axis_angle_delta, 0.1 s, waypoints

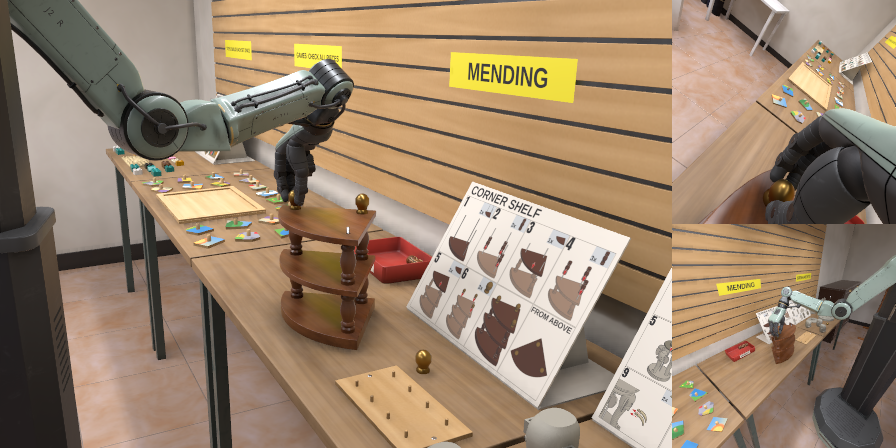R 436 -479 249, 0 0 -100, 96 27 0, 20, tips 18 36 148, 31 74 149, 8 76 150, -13 52 68. Base. Camera -854 -305 576, 94 -19 -29, -20 -98 0

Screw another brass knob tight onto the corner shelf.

position: 0.0 0.1 -0.1; rotation: 0.00 0.00 -1.00 9.5; gripper: 0.5; thumb: 0.2 1.2 -0.3; index: -0.1 -0.3 -0.1; middle: 0.0 -0.7 -0.2; ring: 0.0 0.0 0.0
base: -0.1 0.0 0.0
